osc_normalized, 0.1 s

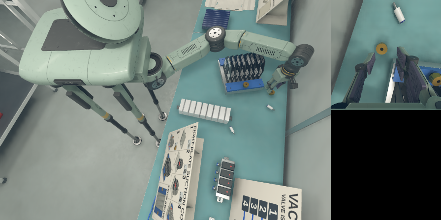R 857 2 74, -1 -1 -100, -96 -29 1, 44. Base. Camera 434 -503 947, -15 37 -91, 99 8 -13

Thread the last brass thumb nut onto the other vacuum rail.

[0.019, 0.000, -0.053, 0.003, -0.001, 0.007, 0.26, 0.000, 0.000, 0.000]
